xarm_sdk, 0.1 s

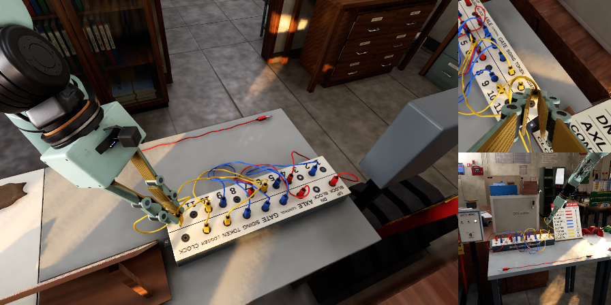R 352 -751 211, 38 -32 -87, -64 -77 0, 13. Base. Camera 365 -995 700, 26 56 -79, 93 -37 5
arm.set_servo_cartesian([352.1, -751.1, 210.6, 179.7, -29.6, -39.9])
arm.set_gripper_position(62)
base.move(0.0, 0.0, 0.0)

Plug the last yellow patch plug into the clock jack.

arm.set_servo_cartesian([352.1, -751.1, 210.7, 179.8, -29.7, -39.9])
arm.set_gripper_position(0)
